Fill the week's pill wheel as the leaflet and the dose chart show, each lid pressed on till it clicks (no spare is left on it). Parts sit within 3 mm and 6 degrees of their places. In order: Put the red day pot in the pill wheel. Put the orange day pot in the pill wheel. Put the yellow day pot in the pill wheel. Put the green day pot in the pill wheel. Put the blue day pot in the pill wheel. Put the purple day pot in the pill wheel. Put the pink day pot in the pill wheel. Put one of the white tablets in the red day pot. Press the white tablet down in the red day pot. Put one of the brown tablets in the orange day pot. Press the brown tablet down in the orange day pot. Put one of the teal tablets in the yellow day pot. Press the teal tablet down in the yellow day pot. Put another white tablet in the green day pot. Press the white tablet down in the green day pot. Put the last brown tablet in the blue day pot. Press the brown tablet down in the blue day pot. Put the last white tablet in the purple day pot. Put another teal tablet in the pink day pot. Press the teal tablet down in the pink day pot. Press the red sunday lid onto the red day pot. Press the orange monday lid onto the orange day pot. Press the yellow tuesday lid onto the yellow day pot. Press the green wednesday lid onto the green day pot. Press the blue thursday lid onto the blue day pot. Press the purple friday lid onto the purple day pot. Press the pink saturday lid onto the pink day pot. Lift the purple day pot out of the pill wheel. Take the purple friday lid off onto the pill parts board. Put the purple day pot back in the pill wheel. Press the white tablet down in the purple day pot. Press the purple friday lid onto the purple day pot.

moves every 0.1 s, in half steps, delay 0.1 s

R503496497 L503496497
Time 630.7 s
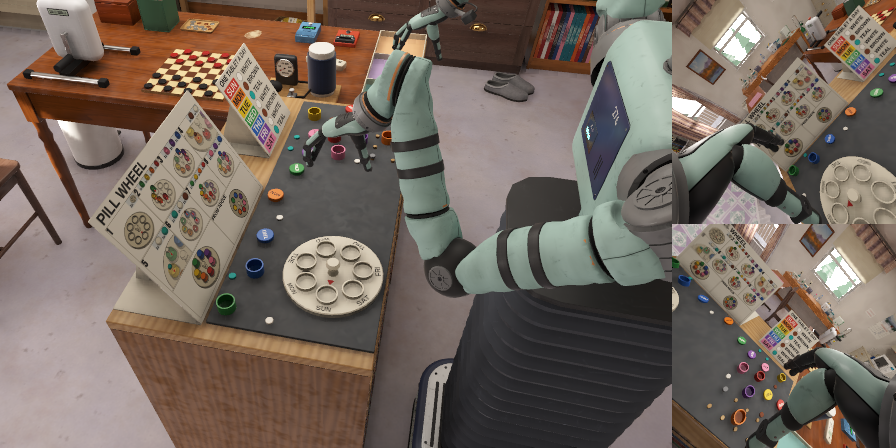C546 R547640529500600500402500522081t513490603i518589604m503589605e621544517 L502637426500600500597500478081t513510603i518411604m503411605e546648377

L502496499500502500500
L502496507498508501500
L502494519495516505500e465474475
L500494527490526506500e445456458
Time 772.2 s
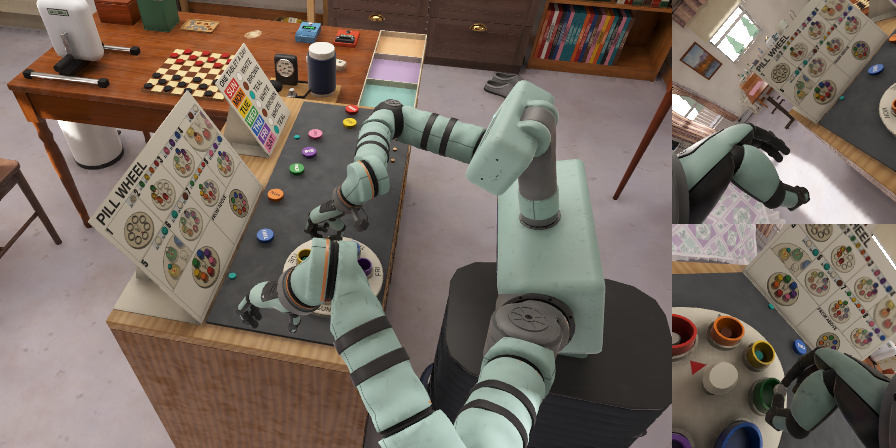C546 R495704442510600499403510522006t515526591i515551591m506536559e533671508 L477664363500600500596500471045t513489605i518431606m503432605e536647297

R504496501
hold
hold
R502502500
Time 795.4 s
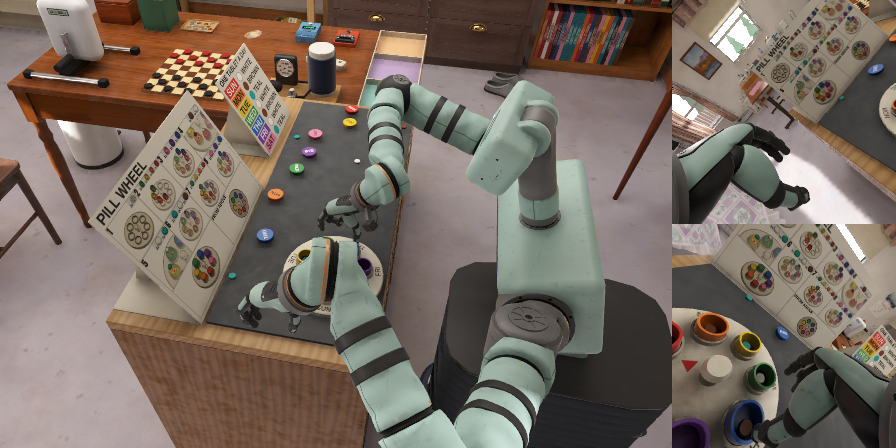C546 R502701444502600499411502545048t513498604i512581605m506536562e535654507 L477664363500600500596500471045t513489605i518431606m503432605e536647297

R496502507501506504500e498514501
R499502506
R500502502
hold
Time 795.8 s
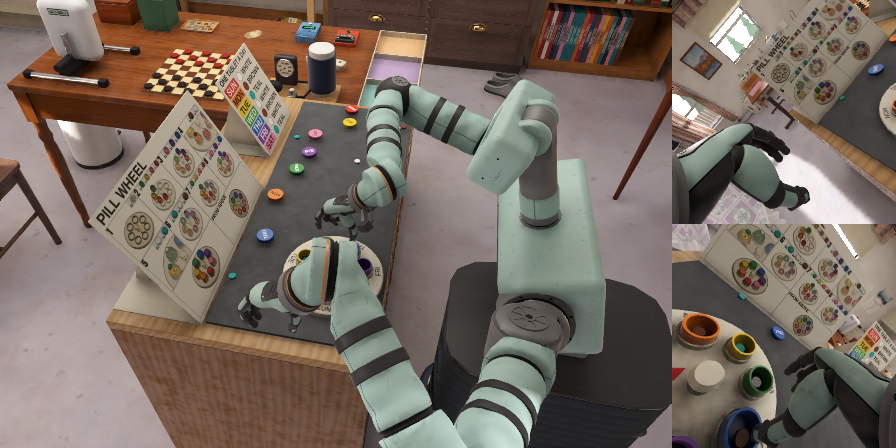C546 R500702445500600500412500548048t513498604i512581605m506536562e535655507 L477664363500600500596500471045t513489605i518431606m503432605e536647297

R501500502
R503510503
R504520501
R502522500
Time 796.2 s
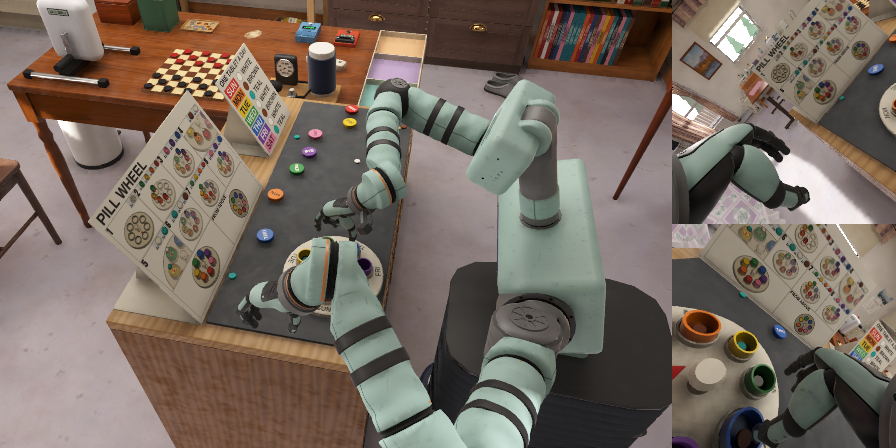C546 R500704446500600500412500548048t513498604i512581605m506536562e535656507 L477664363500600500596500471045t513489605i518431606m503432605e536647297

R502516500
R500506498
R499502496
R498502493
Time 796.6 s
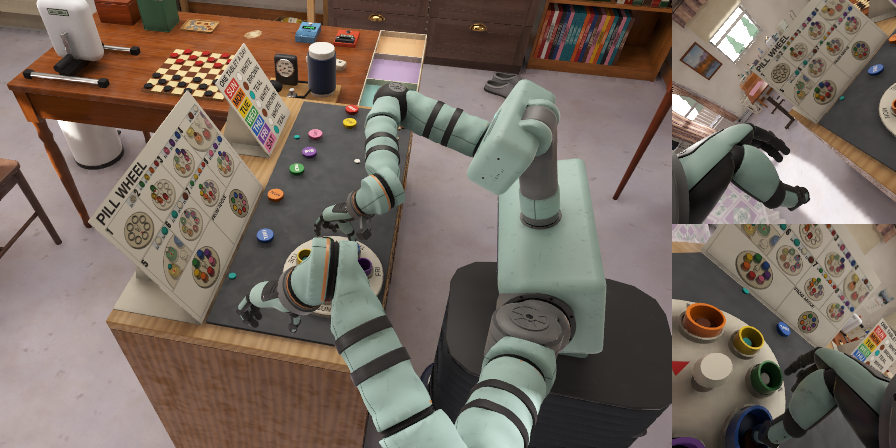C546 R500707445500600500412500548048t511498604i512581605m506536562e534658507 L477664363500600500596500471045t513489605i518431606m503432605e536647297

R496500493
R497492495
R500482500t502501500
R502474500
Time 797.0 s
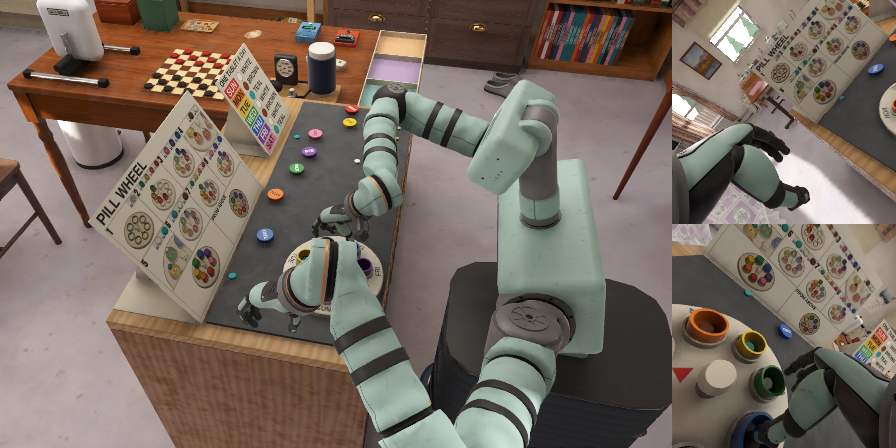C546 R499706444501600500412501548049t512498604i512581605m506536562e533658506 L476664363500600500596500471045t513489605i518431606m503432605e536647297

R504472501
R504482501
hold
hold
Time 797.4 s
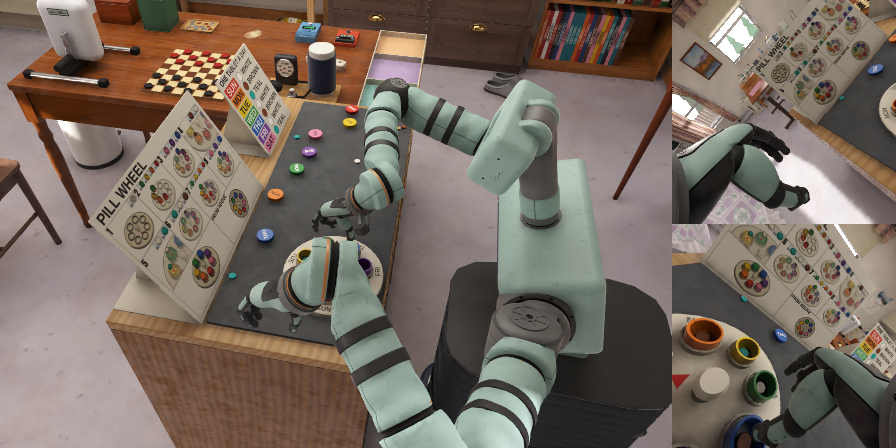C546 R499702444500600500412500548048t513498604i512581605m506536562e534655506 L477664363500600500596500471045t513489605i518431606m503432605e536647297

R504494501504496509500t500498501i501501501
R508490500508492516500
R511488499511492521500e497500495
R509492498510492519500
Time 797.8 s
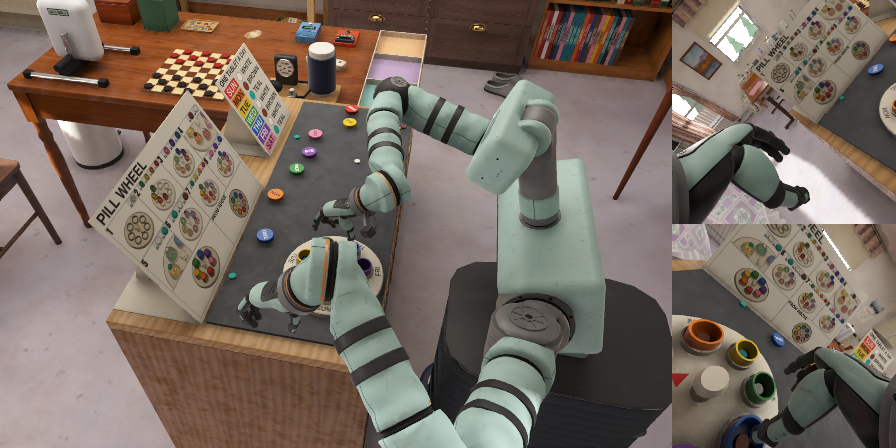C546 R499701444492600504411491544051t513496604i513582605m506536562e534654505 L477664363500600500596500471045t513489605i518431606m503432605e536647297

R506504499505494512500
R504516501
R504518501
R502516500
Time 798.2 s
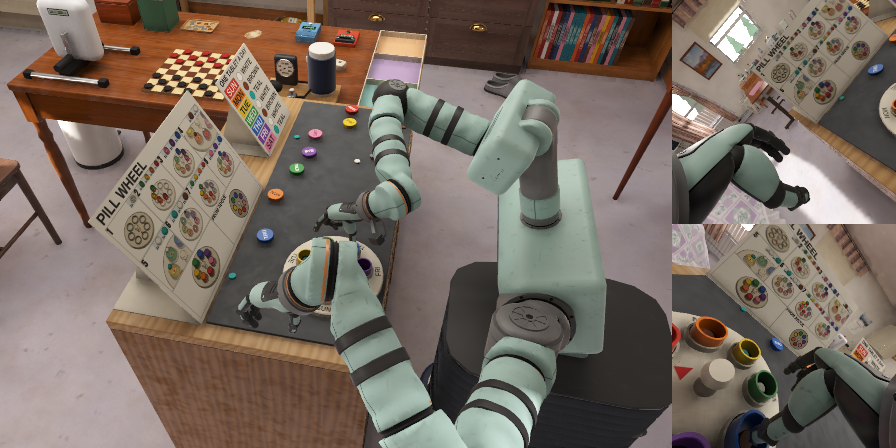C546 R500703444484598507410483541051t513496605i513582606m506536562e533655504 L477664363500600500596500471045t513489605i518431606m503432605e536647297

R500508500
R500500500
R498500500
R496500499
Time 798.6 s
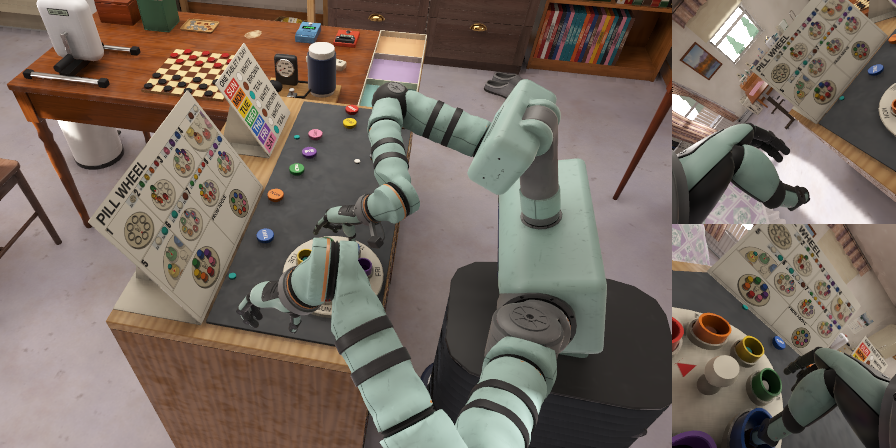C546 R499705443485599507410483541051t512496604i513582606m506536562e533656504 L477664363500600500596500471045t513489605i518431606m503432605e536647297

R498490500
R500480500t501502500
R502474500
R504474501
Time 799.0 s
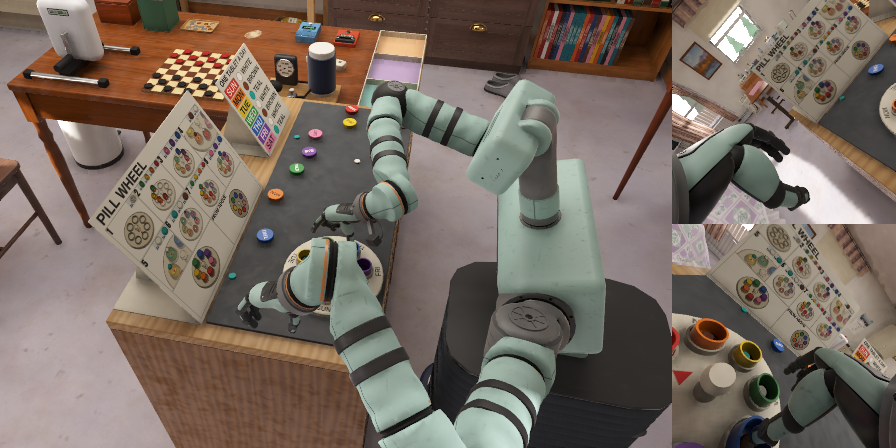C546 R498702443485599507410483541050t513497605i513582606m506536562e533655504 L476664363500600500596500471045t513489605i518431606m503432605e536647297

R503482503t500499500
Rt500499500
hold
R502498500
Rt500502499i499498499
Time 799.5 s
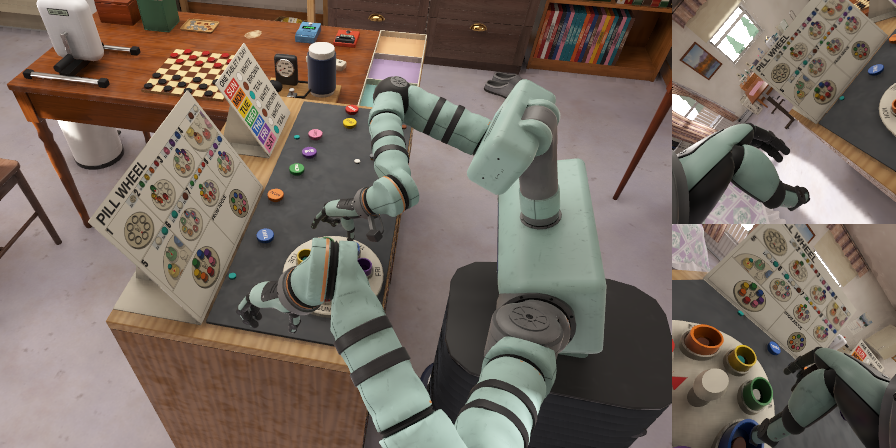C546 R498700443484599507410483541051t513496604i513582606m506536562e533653504 L477664363500600500596500471045t513489605i518431606m503432605e536647297

R504492509500502500500t500506495i499492491
R503486519t500512488i500489486
R504484534500502498500t500511487i500490487
R506484551499504498500t500510490i501491492e524512545
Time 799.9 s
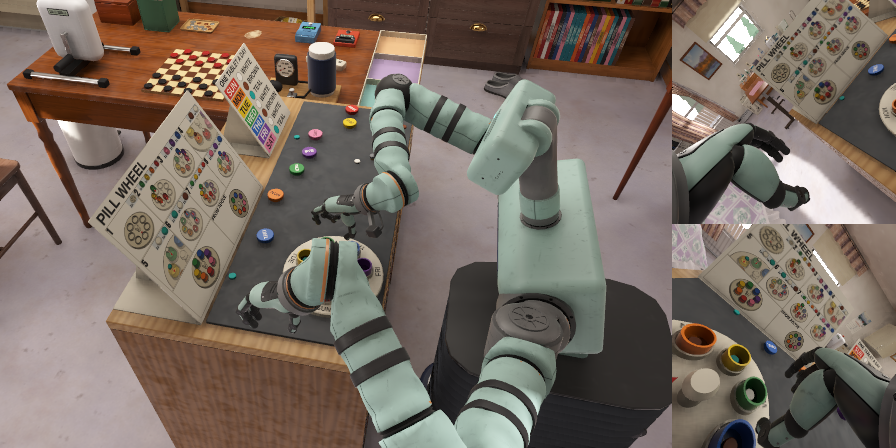C546 R499698446485599507411483542036t513506598i513571596m506536562e534652506 L477664363500600500596500471045t513489605i518431606m503432605e536647297

R509484570497506497500t501509495i501490498e537518560
R511486587497506495500t501510499i501489500e551518570
R515488598499506496500t501505499i501495500e564518575
R518492603499508496500t500502500i501495500e574522578
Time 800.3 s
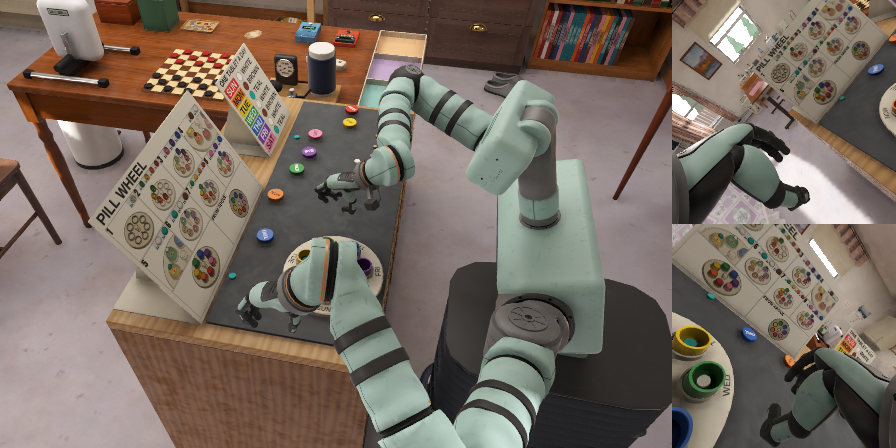C546 R500696462488599506412487546019t514517591i514560592m506536562e543654519 L476664363500600500596500471045t513489605i518431606m503432605e536647297

R519496606498510493500
R521498608498510493500i500498500
R523496607499508494500t500503500
R526498605499508494500t501504500
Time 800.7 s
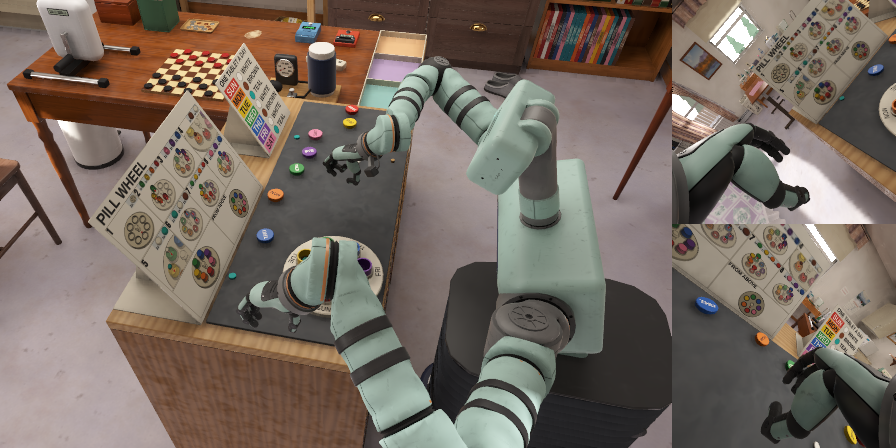C546 R504695486493600504415491551017t514517591i514557592m506536562e561657536 L477664363500600500596500471045t513489605i518431606m503432605e536647297

R528498606499508496500t500501499i500498499
R530500602497508495500t500505498i501494498m500500498
R530508594497508495500t500501500i500499500m500501500
R528522585499508496500t501505499i501496499m500500498
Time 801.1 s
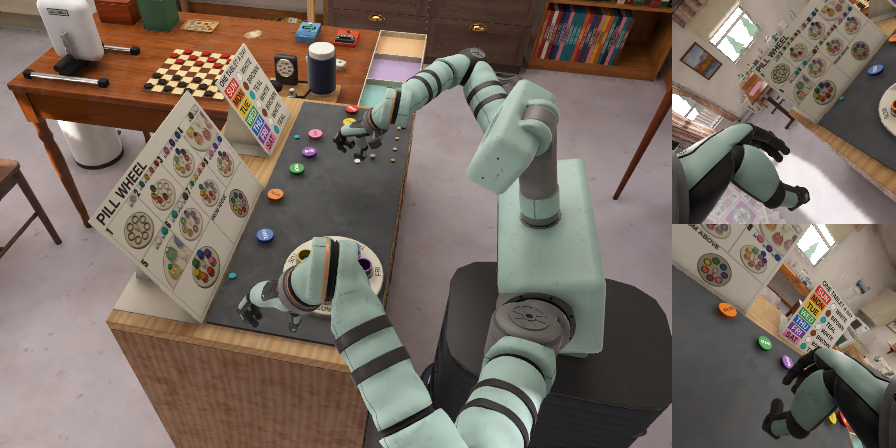C546 R510696508497600503417496556011t514521590i515554590m506536562e584656544 L477664363500600500596500471045t513489605i518431606m503432605e536647297

R525540568499506496500t500500501i499504501m500500501
R521552550499504496500
R514552534
R510544519
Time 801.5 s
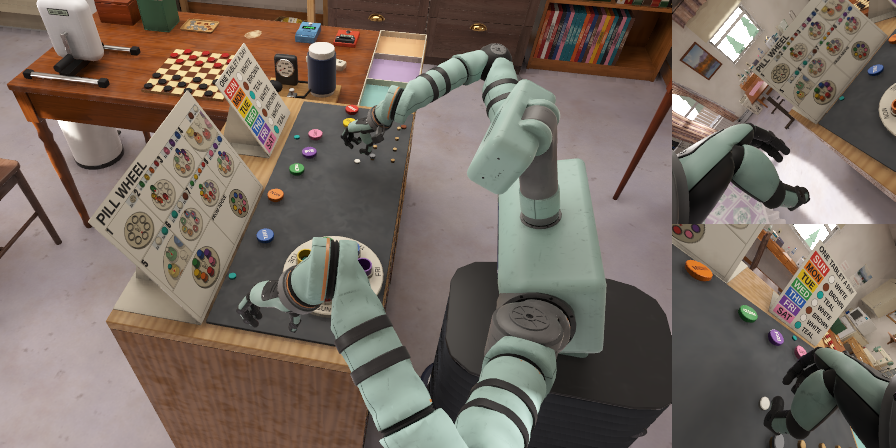C546 R515706522500600502420499559011t514523590i514556591m506536562e598654545 L477664363500600500596500471045t513489605i518431606m503432605e536647297

R504530507
R502516500
hold
hold
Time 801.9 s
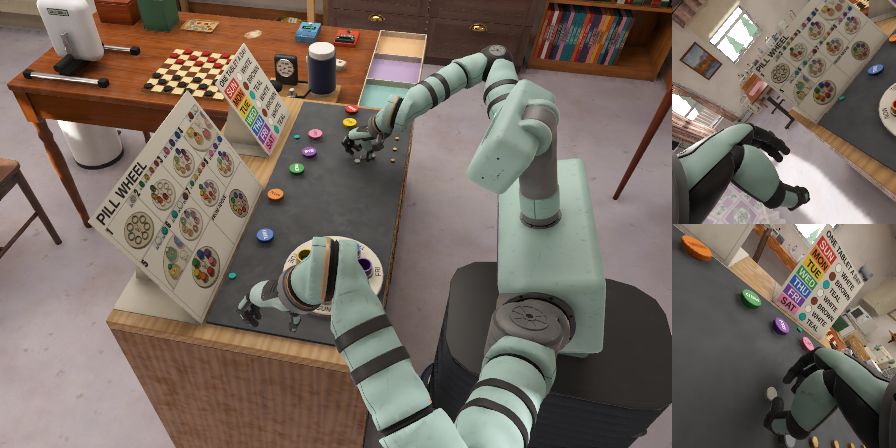C546 R515712524500600502420499559012t514522590i514557591m506536562e599655545 L477664363500600500596500471045t513489605i518431606m503432605e536647297

hold
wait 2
R501496496
hold
hold
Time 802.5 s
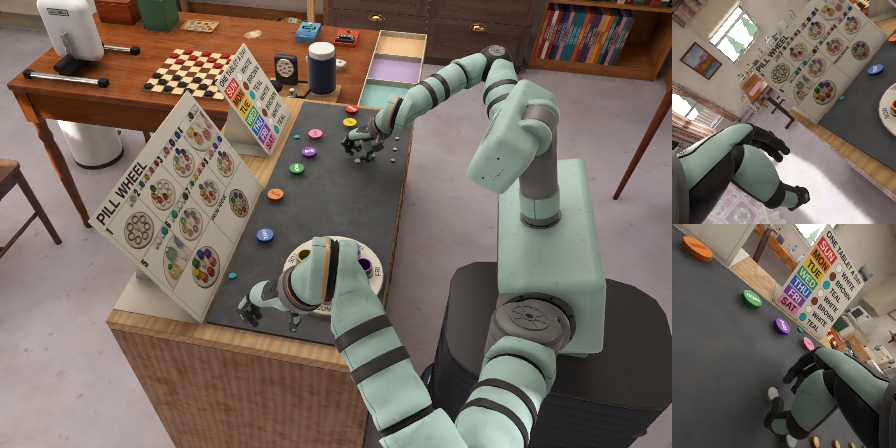C546 R515712524500600502420499559012t514522590i514557591m506536562e599655545 L477664363500600500596500471045t513489605i518431606m503432605e536647297

hold
R502506500
R502516500
R502514499
R502508499
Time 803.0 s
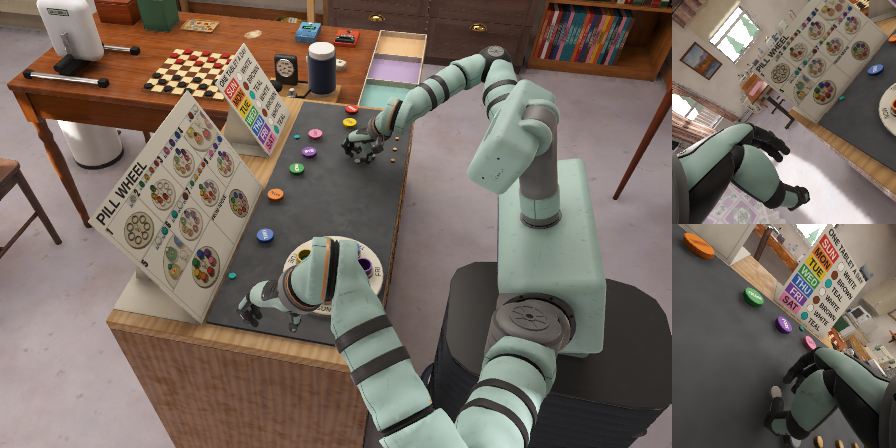C546 R515714524500600502420499559012t514522590i514557591m506536562e598656546 L477664363500600500596500471045t513489605i518431606m503432605e536647297

R502504499
R502502499
R502502500
hold
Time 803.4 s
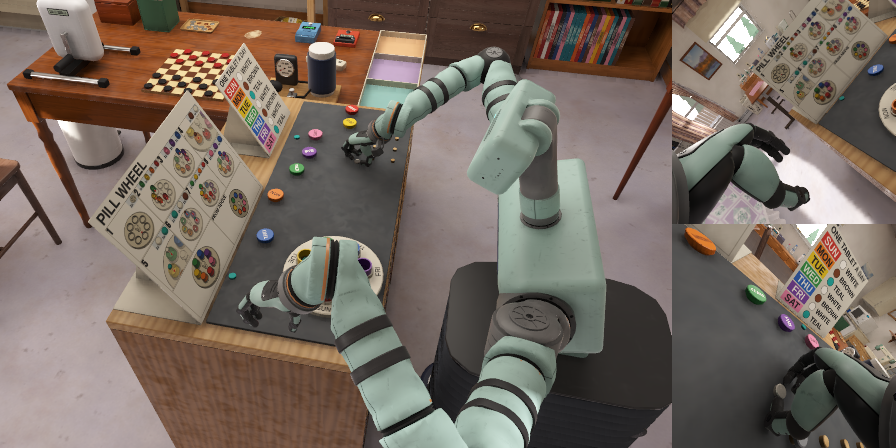C546 R515715524500600502420498559012t514522590i514557591m506536562e598656546 L477664363500600500596500471045t513489605i518431606m503432605e536647297

Ri500499501
hold
hold
R502502499t501505500i501495500
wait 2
Ri500496500
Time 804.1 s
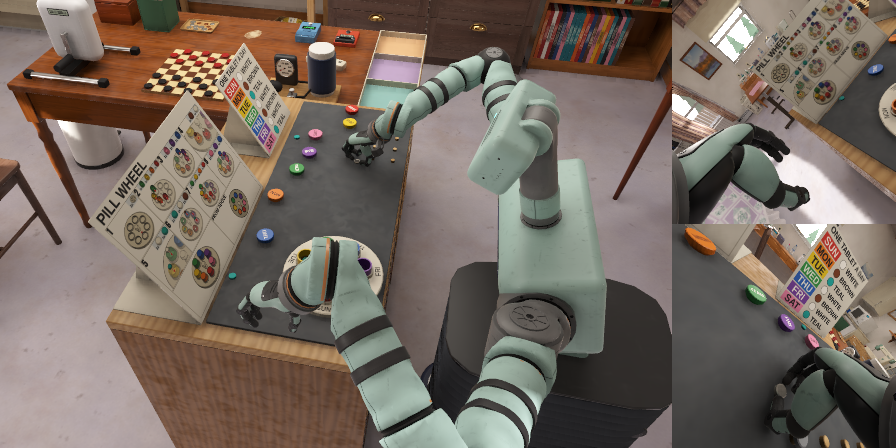C546 R515715523500600502420498560007t515525590i515553591m506536562e598656546 L477664363500600500596500471045t513489605i518431606m503432605e536647297

Rt500497500i499500500
Rt500498500m500500499
Rt500499500i500499500m500500498
R502500500
R502496500m500500498
R502494500
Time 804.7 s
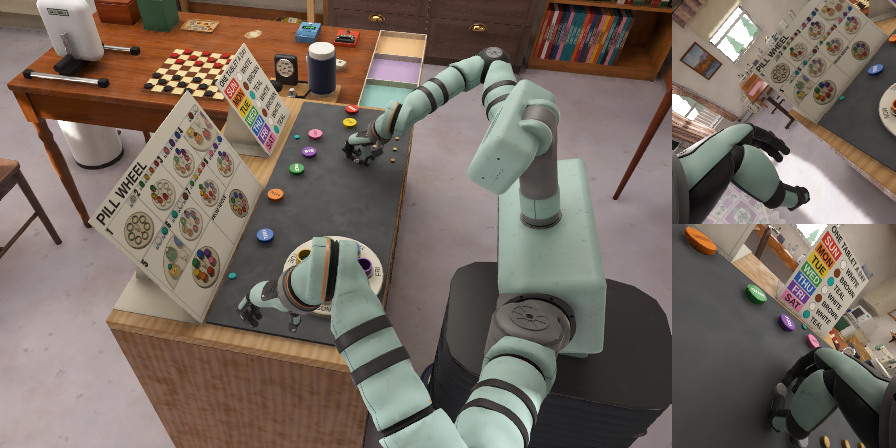C546 R515715524500600502420498559007t515525590i515551591m506536561e598656546 L477664363500600500596500471045t513489605i518431606m503432605e536647297

R502492500t500501500
R501482496i500499500
R499468487m500500499
R496458474500498500500
